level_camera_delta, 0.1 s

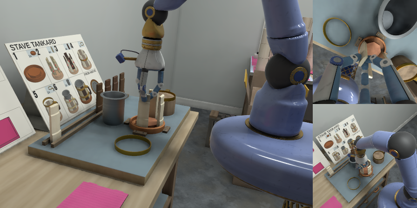R -7 275 844, -2 100 -1, 30 2 95, 4, tips 0 -18 145, 5 3 144, -5 3 144. Base. Camera 1220, 3 33 94, 100 -9 0

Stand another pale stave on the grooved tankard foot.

R501505501500500500502t500517491i481489485m519489485
